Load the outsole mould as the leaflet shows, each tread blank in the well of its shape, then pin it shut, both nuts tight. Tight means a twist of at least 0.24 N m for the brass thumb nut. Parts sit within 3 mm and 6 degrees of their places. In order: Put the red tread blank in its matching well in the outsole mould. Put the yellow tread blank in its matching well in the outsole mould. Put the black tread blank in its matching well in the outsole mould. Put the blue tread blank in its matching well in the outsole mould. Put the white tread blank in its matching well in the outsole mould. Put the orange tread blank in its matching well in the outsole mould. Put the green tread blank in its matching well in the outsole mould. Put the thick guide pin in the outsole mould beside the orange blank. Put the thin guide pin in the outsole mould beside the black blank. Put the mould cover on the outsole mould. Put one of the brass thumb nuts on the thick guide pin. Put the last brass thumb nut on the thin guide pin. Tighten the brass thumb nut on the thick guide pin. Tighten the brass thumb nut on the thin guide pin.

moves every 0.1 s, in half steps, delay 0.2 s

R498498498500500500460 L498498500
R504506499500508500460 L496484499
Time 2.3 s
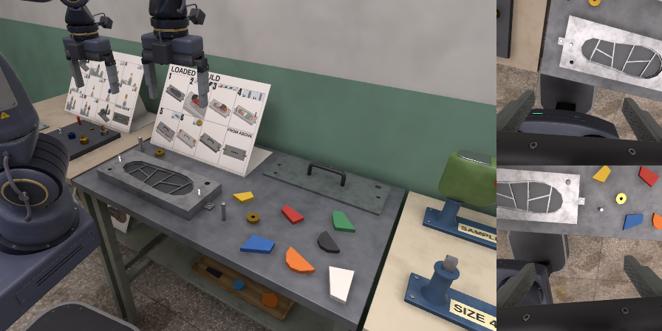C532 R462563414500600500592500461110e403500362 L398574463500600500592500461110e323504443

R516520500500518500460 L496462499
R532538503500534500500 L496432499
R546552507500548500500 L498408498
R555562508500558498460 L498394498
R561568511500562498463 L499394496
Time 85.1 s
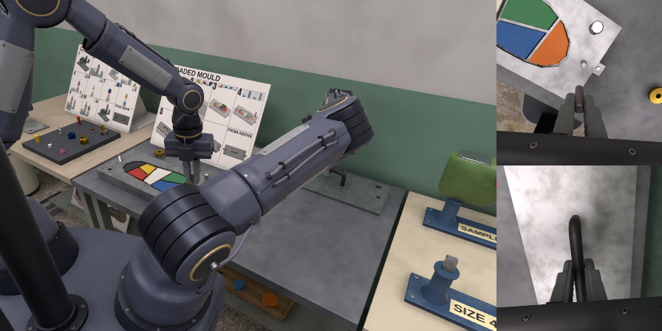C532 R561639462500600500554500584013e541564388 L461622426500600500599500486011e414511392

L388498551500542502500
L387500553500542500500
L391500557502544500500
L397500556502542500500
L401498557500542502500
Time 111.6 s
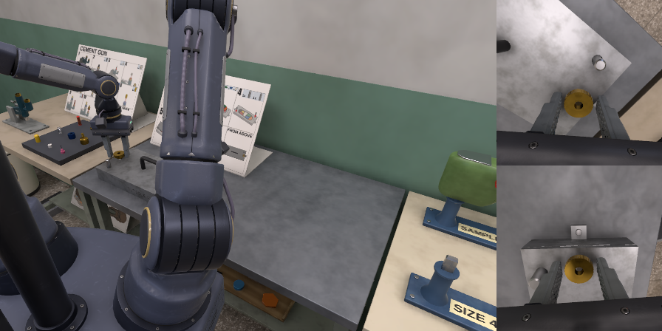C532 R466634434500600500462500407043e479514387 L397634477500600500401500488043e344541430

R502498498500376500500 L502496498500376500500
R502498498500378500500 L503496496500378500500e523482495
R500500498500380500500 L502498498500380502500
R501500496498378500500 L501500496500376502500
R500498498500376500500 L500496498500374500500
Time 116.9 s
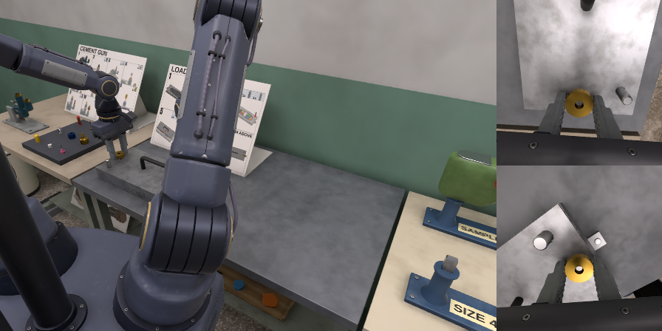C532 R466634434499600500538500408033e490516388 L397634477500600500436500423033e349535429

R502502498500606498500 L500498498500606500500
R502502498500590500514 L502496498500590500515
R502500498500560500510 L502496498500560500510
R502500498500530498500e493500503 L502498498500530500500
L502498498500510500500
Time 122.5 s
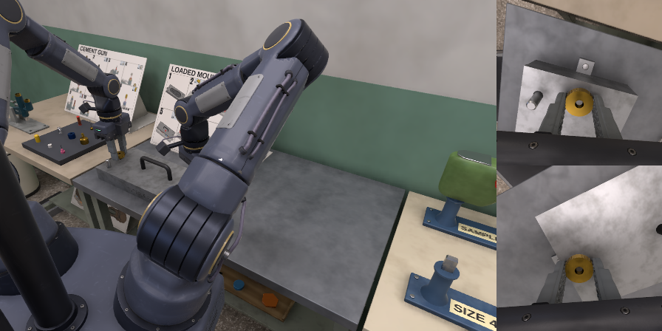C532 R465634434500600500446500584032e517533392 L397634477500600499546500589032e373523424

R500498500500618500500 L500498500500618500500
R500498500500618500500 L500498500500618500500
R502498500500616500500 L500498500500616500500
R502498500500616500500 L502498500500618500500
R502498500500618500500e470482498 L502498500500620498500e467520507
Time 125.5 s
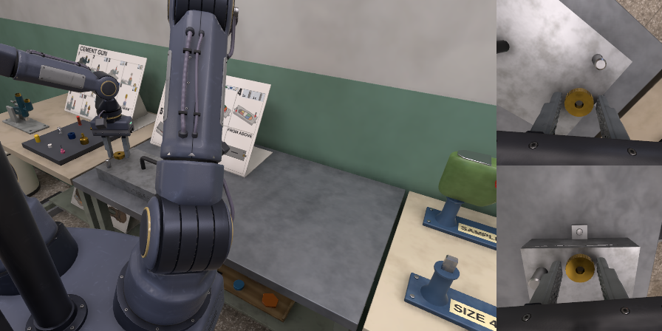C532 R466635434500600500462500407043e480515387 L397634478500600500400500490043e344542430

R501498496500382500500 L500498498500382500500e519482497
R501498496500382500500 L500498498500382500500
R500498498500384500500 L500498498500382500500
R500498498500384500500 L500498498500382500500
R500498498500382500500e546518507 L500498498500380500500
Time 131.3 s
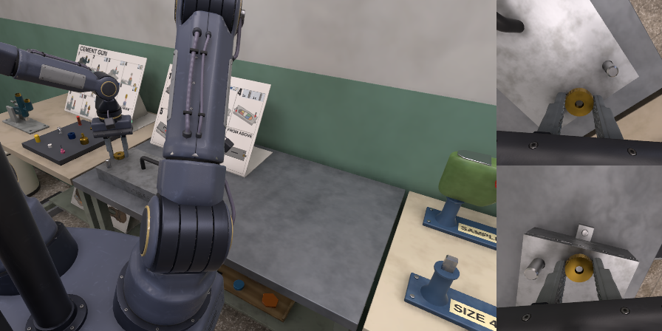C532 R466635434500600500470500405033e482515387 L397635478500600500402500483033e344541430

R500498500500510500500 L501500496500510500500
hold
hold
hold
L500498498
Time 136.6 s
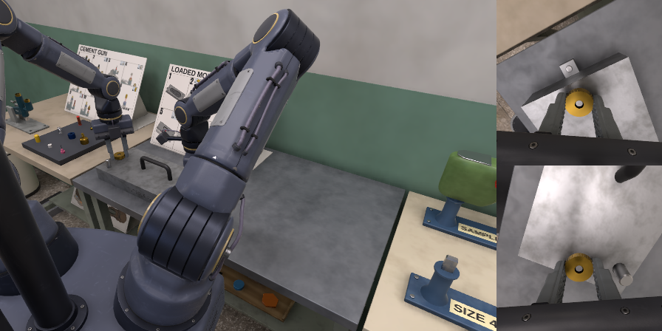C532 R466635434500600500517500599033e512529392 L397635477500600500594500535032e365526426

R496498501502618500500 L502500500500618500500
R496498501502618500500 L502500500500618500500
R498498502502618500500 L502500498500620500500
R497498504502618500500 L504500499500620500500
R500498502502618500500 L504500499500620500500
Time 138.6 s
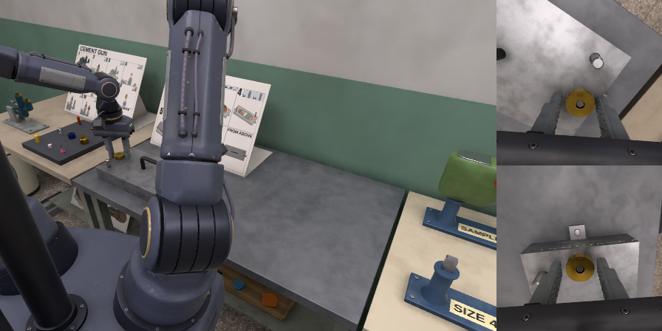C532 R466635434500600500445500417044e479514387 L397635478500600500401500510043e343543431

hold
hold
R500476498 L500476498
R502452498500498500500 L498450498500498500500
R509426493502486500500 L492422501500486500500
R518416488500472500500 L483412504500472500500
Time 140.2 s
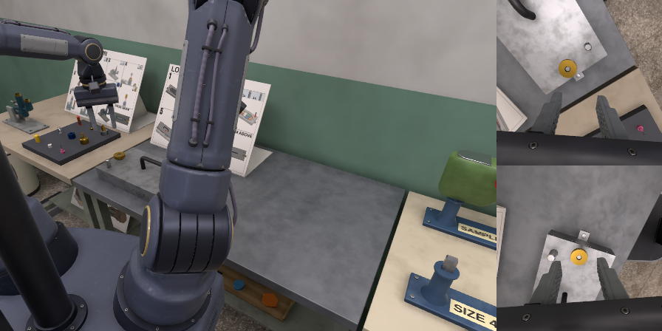C532 R473610432500600500485500401044e491506370 L390611480501600500405501468043e343530420

hold
hold
hold
hold
hold
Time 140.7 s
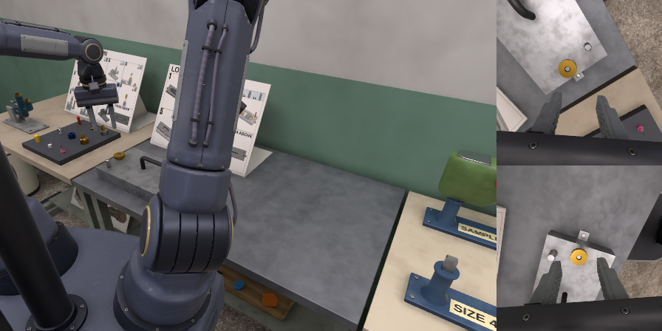C532 R473610432500600500485500401044e491506370 L390611480501600500405501468043e343530420

hold
hold
hold
hold
hold
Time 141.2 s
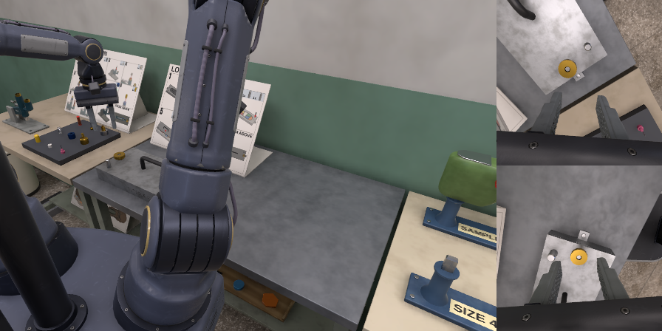C532 R473610432500600500485500401044e491506370 L390611480501600500405501468043e343530420

done
